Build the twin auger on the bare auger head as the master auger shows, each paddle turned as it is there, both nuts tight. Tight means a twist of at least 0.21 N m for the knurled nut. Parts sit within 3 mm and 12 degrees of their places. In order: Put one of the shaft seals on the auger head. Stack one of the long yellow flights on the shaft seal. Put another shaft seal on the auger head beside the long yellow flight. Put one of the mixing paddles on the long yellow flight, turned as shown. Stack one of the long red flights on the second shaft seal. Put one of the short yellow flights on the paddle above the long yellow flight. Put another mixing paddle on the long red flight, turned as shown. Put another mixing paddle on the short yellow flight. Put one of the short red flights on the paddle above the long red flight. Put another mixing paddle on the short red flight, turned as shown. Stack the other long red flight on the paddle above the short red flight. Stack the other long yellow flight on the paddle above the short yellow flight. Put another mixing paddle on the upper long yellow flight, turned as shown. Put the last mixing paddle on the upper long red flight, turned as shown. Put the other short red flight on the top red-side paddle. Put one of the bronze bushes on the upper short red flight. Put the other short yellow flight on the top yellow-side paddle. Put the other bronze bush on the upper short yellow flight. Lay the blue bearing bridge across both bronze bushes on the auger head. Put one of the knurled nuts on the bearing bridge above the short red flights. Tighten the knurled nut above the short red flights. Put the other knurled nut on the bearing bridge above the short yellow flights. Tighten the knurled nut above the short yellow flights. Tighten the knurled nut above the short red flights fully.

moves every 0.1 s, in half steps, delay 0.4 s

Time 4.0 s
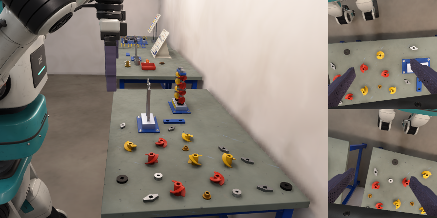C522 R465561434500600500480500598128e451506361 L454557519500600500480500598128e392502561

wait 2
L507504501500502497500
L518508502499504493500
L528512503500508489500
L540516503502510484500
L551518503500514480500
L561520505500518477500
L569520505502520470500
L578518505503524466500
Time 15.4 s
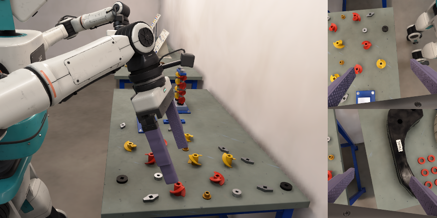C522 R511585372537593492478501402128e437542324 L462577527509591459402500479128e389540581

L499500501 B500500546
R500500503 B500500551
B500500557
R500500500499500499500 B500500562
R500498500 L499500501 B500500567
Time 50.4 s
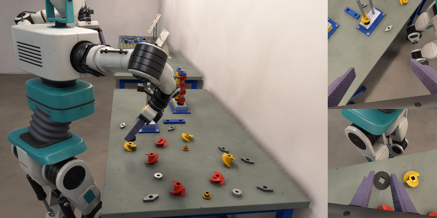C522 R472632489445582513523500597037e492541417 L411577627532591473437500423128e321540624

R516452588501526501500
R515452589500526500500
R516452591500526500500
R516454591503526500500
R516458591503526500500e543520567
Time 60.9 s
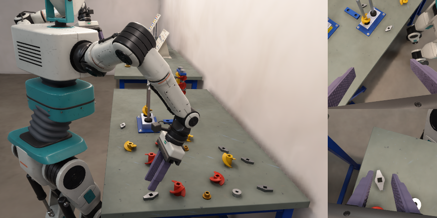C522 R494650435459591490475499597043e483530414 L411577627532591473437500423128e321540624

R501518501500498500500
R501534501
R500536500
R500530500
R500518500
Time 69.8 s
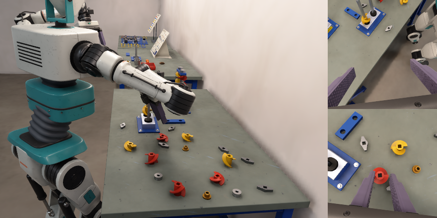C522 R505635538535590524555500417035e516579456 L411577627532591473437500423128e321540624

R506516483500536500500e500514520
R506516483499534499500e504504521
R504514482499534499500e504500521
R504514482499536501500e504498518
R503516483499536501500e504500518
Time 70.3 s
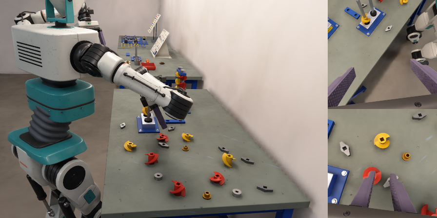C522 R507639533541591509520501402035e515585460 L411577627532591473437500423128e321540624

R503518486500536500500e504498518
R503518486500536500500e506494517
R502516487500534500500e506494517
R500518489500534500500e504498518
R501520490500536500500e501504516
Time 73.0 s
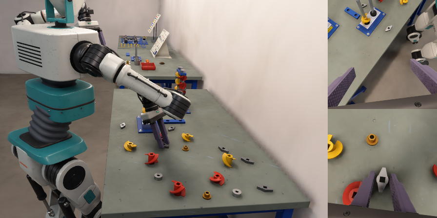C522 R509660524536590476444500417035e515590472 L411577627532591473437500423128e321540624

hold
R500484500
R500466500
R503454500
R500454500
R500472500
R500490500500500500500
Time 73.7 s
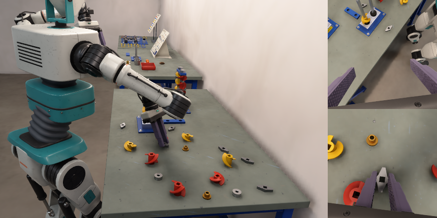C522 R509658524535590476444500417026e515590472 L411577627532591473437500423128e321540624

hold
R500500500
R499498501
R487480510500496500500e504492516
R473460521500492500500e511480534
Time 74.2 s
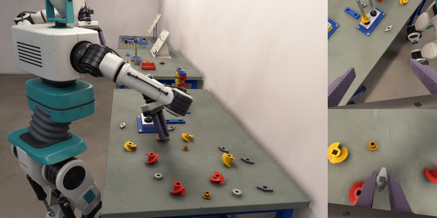C522 R509650524535591476444500417026e517587472 L411577627532591473437500423128e321540624

R464440532500486500500e519458554
R463426539499482501500e524436567
R467418544499480501500e519422571
R471416545500480500500e514420565
R477416548500480500500e505420562
R483416548499480501500e498422555
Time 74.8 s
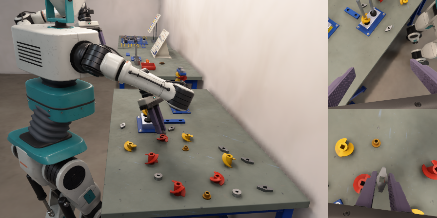C522 R504642528537591479450501414026e519582479 L411577627532591473437500423128e321540624

R488416551499480501500e497414545
R492418555500478500500e490404538
R492420561500478500500e484398532
R492424564500480500500e476396527
R491432573501480501500e466404531
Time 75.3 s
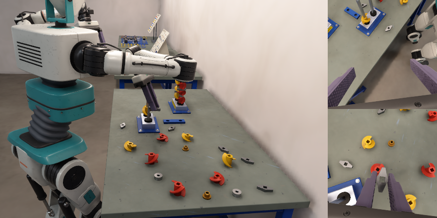C522 R497621540540591486466500406026e522560496 L411577627532591473437500423128e321540624

R488444582503478500500e459414535
R487464589503478500500e453430543
R485484596501480499500e456462552
R479502599501478499500e460494562
R475514595503478500500
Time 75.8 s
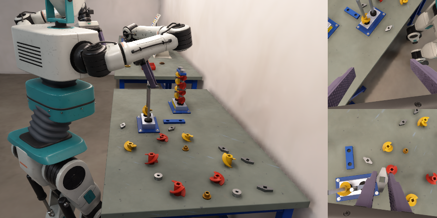C522 R494597559542591494487499401026e516533506 L411577627532591473437500423128e321540624

R478518575501484501500
R484516552501488501500
R491510525503492500500
R499502507
R500500500
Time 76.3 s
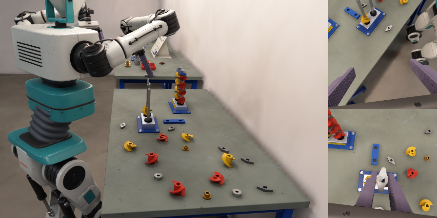C522 R489594585542591503508499400026e504524522 L411577627532591473437500423128e321540624

hold
hold
R499504499
R499510499500502500500
R500514500
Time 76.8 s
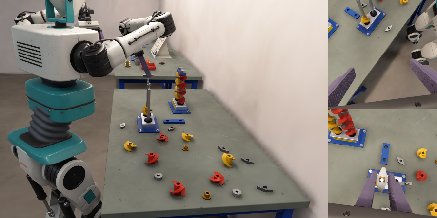C522 R487595592542591506513500401026e501526526 L411577627532591473437500423128e321540624

R500518500
R500528500
R500536500
R500536500
R500538500
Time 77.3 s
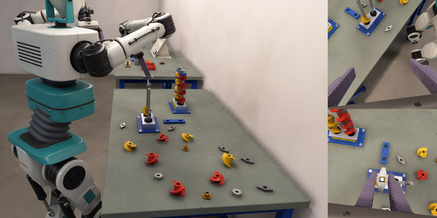C522 R487598592542591506512500401026e501527526 L411577627532591473437500423128e321540624

R500554500
R500574500
R500582500
R500582500
R500580500
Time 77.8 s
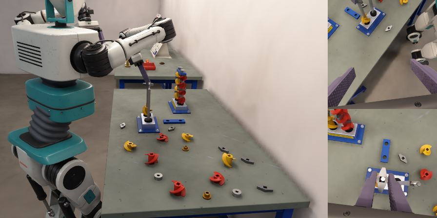C522 R487608592542591505512500401026e502531528 L411577627532591473437500423128e321540624

R500576500e494538514
R500552500e493526513
R500526500500500500513e496514507
R500510500
R500502500
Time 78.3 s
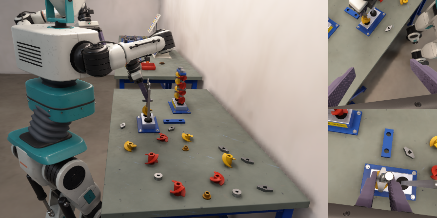C522 R487631591542591505512500401026e502543532 L411577627532591473437500423128e321540624

hold
hold
hold
hold
hold
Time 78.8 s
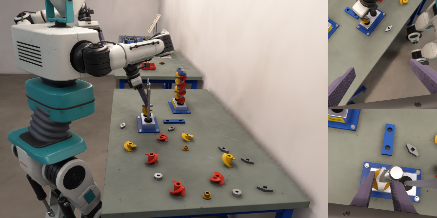C522 R487637592542591505512500401039e501547533 L411577627532591473437500423128e321540624

R475496497500498500500
R448490493500494500500
R431486481500482500500
R430484468500472500534
R457486447500466500500
R492488429500466500500
R523494424499466501500e554476433
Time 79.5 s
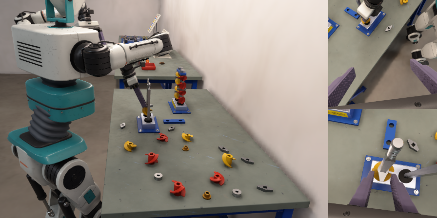C522 R479635590542591507516500401039e500546535 L411577627532591473437500423128e321540624

R542498428499464501500e556476417
R554500433497466500500e559480403
R559502434497466500500e556488389
R560502438500466500500e549490376
R561502440500466500500e544510356
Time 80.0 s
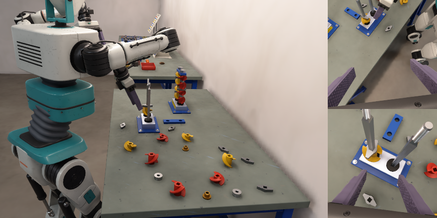C522 R474632575538590519544501410073e506541526 L411577627532591473437500423128e321540624

R560502441499466501500e534538338
R560504438497466500500e517556323
R560504435499466499500e490552327
R556504434501466499500e465548330
R553502431501466499500
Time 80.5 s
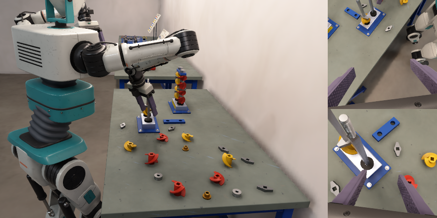C522 R491633556528591532574501433073e521539492 L411577627533591473437500423128e321540624

R550502428499464499500
R546504427499464499500
R542504423500466500500
R539502420500464500500
R533504417499464499500
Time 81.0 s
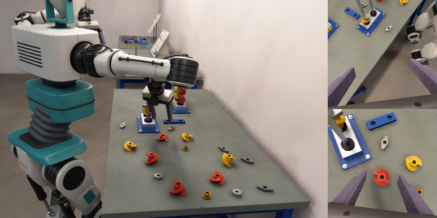C522 R507633537516590539592500461073e516552444 L411577627532591473437500423128e321540624

R526504415499464499500
R522504414499464499500
R518504412499464499500
R512504412499464499500e455510477
R506504412499464499500e455516480
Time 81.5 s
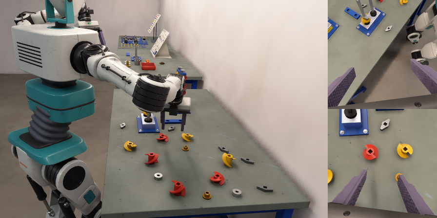C522 R517634515502590543600500494073e494562417 L411577627532591473437500423128e321540624

R502504411499464499500
R496506408499464501500
R495506407499464501500
R496506408499464499500e477502491
R495506409499464499500e483502494
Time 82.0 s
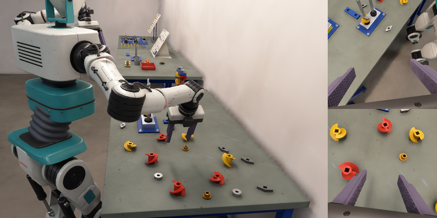C522 R521635491489590541596499527073e479565409 L411577627532591473437500423128e321540624

R494508408497466500500e487498496
R495512407497466500500e496498499
R496518408499464499500
R495522415499466499500
R495530438499474501500
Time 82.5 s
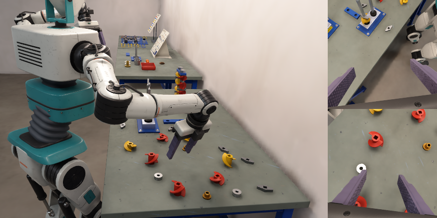C522 R520636468477590536583499555073e471566406 L411577627532591473437500423128e321540624

R499532465499482501500
R502520484497490500500
hold
hold
hold
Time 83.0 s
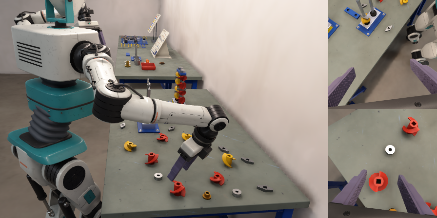C522 R518643444466590527562499579073e470564405 L411577627532591473437500423128e321540624

R499518501
R497540500e503512503
R499564501e510522507
R501578501e515522510
R501554499
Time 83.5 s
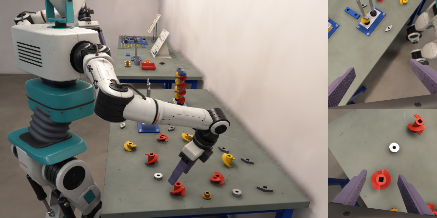C522 R518645443466591525560500580073e471564406 L411577627532591473437500423128e321540624

R500520500
R500504500
hold
R500500500501500499471
hold
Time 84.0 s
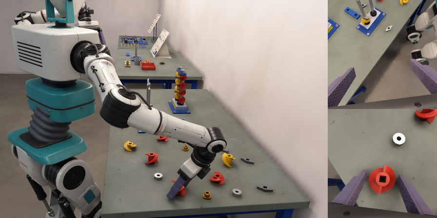C522 R518659443465590525559500580073e475568408 L411577627532591473437500423128e321540624

hold
hold
hold
hold
hold
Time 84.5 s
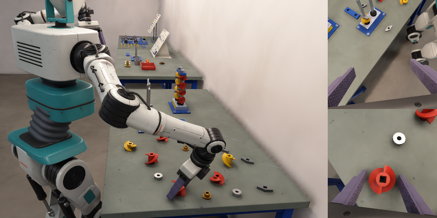C522 R518660443466591526559499580073e474569407 L411577627532591473437500423128e321540624

hold
R501476507500502500500
R501452518500506500500
R500440542499510501500e493492496
R502438568500514500500
R504442581500514500500
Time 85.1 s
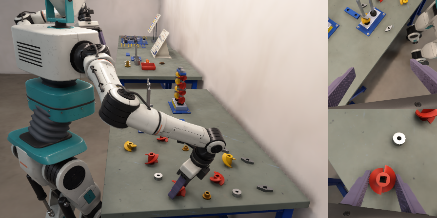C522 R518659443466591526560500580055e474569407 L411577627532591473437500423128e321540624

R504446586501514501500
R505450591501516501500e523500509
R505454591501516501500e528500512
R504456589501514501500e534496514
R502456591503514500500e537494517
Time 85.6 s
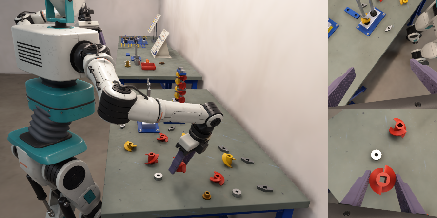C522 R519643459470591528568500573055e473566406 L411577627532591473437500423128e321540624

R499456591503516500500e535498519
R495456589500516500500
R491458590500514500500
R487456589503514500500
R482454588503516500500
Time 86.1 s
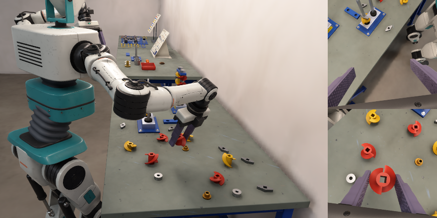C522 R520632482473591532577500564055e482564410 L411577627532591473437500423128e321540624

R478456586501516501500
R474456587501516501500
R470456586503516500500
R465456582501514499500
R463456579500514500500
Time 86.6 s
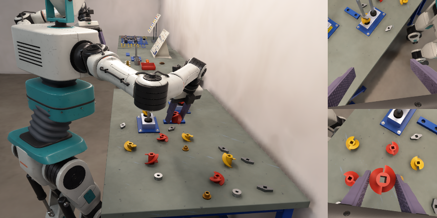C522 R516618509479591536587500550055e494561417 L411577627532591473437500423128e321540624

R460458579501516501500
R458460580501516501500
R457462582501514501500
R458464583501514501500e539458582
R460468585501516499500e532448589
